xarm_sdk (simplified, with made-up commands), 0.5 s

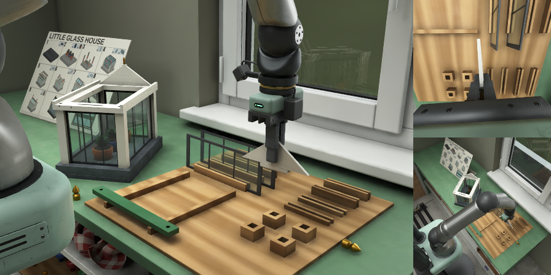R 536 -85 900, 0 0 -100, 100 9 0, 5. Camera -118 -582 1209, 66 68 -32, 72 -69 0
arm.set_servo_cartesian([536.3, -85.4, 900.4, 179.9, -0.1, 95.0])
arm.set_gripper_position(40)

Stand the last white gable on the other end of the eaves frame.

arm.set_servo_cartesian([490.2, 33.2, 954.6, 180.0, 0.1, 103.7])
arm.set_gripper_position(2)
